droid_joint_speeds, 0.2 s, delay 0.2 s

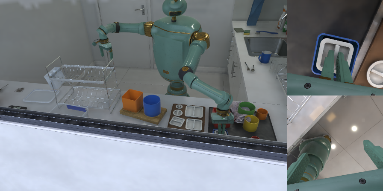R joints 90 72 -73 108 138 -128 82, 419 -386 261, 0 0 -100, 0 -100 0, 110. L joints 77 9 93 75 -35 -88 -22, 435 641 78, 21 18 -96, 64 -77 0, 7. Torso joints 378. Base. Camera 1330 998 994, -55 -60 -57, -70 71 -7

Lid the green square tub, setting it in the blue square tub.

[0.00, 0.00, 0.00, 0.00, 0.00, 0.00, 0.00, 0.00, 0.00, 0.05, 0.03, -0.08, -0.01, -0.02, 0.03, 1.00, 0.000, 0.000, 0.000, 0.00]
